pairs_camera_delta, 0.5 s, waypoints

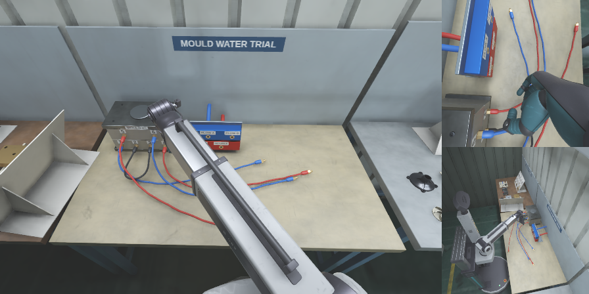R -200 -23 884, -49 10 87, 66 69 29, 15, tips 17 24 104, 17 72 105, 6 36 86, -8 31 78, -18 32 70. Base. Camera 822, 0 -66 -75

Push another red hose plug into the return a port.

position x=+200 y=+26 z=+13 rotation rx=-8.9 ry=+23.1 rz=+3.6 grip=+1 thumb thumb_x=+0 thumb_y=+0 thumb_z=+0 index index_x=+0 index_y=+0 index_z=+0 middle middle_x=+0 middle_y=+0 middle_z=-1 ring ring_x=+0 ring_y=+0 ring_z=+0 little little_x=+0 little_y=+0 little_z=+0
